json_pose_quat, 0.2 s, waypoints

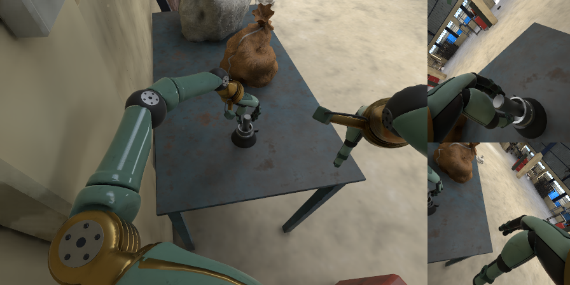R 454 -23 1056, 0 0 -100, 100 0 0, 81, tips 13 -10 103, 18 89 104, 3 89 105. L 552 226 869, 0 0 -100, -85 53 0, 30, tips 13 -18 105, 20 -61 106, 5 -60 105. Camera 117 45 1394, 47 33 -82, 58 -82 0
{"right": {"position": [0.454, -0.023, 1.056], "rotation": [0.000, -0.707, -0.707, 0.002], "gripper": 0.081, "thumb": [0.013, -0.010, 0.103], "index": [0.018, 0.089, 0.104], "middle": [0.003, 0.089, 0.105]}, "left": {"position": [0.552, 0.226, 0.869], "rotation": [0.001, 0.485, -0.875, 0.000], "gripper": 0.030, "thumb": [0.013, -0.018, 0.105], "index": [0.020, -0.061, 0.106], "middle": [0.005, -0.060, 0.105]}}

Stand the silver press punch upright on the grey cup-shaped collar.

{"left": {"position": [0.553, 0.226, 0.873], "gripper": 0.040, "thumb": [0.013, -0.012, 0.105], "index": [0.020, -0.066, 0.106], "middle": [0.006, -0.066, 0.105]}}
